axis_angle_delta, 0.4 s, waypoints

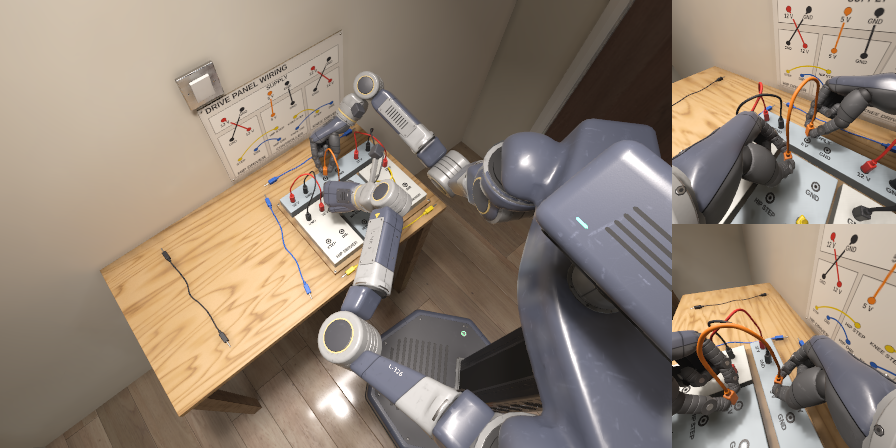R 469 -397 90, -10 57 -82, 99 17 0, 1, tips 15 34 125, 16 57 126, 7 45 64, -10 43 57, -22 41 51. L 417 -338 92, 10 -56 -82, -98 -18 0, 0, tips 15 -36 124, 16 -57 125, 6 -45 63, -10 -43 56, -22 -42 51. Base. Camera 291 195 957, 12 -44 -89, -98 -20 -3

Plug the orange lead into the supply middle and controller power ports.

right position: 0.2 0.0 -0.5; rotation: -0.95 0.25 0.20 2.4; gripper: 0.0; thumb: 0.1 0.9 -0.3; index: 0.1 -0.9 -0.3; middle: 0.0 -0.1 0.0; ring: 0.0 0.0 0.0; little: 0.0 0.0 0.0
left position: 0.0 -0.1 -0.7; rotation: 0.08 -0.94 -0.34 1.4; gripper: 0.0; thumb: 0.2 -1.6 -0.6; index: 0.3 1.6 -0.6; middle: 0.0 0.1 0.0; ring: 0.0 0.1 0.0; little: 0.1 0.1 0.1
base: 0.0 0.0 0.0
